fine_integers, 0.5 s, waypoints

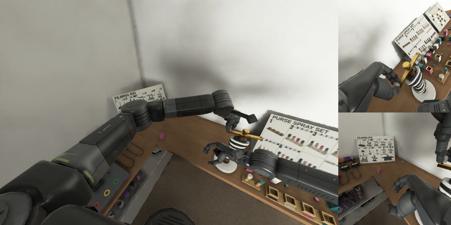R 386 -96 963, -18 55 -82, 95 32 0, 41, tips 14 19 124, 24 75 125, 6 74 125, -10 41 66, -22 40 59. L 504 -173 1073, -2 -13 -99, -79 61 -6, 7, tips 14 -34 124, 23 -56 125, 6 -57 125, -10 -43 56, -22 -42 51. Base. Head 15 42. Camera 74 20 1498, 72 20 -66, 26 -97 0
38605,-9577,96250,-15197,-21142,-4830,4058,1425,1905,12386,2351,7479,12490,642,7448,12506,-969,4053,6575,-2168,3952,5923,50384,-17339,107318,13487,-27513,1622,719,1405,-3445,12434,2308,-5582,12481,587,-5747,12475,-1035,-4286,5593,-2188,-4167,5127,0,0,0,2639,7243

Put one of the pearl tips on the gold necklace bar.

38613,-9575,96241,-15208,-21163,-4825,4085,1365,1923,12384,2348,7475,12492,636,7511,12501,-970,4058,6544,-2129,3948,5858,50245,-17265,107110,13477,-27517,1632,0,1550,-5034,11921,2150,-4773,12217,531,-5072,12187,-1010,-4232,5604,-2119,-4076,5208,-56,44,0,2662,7244
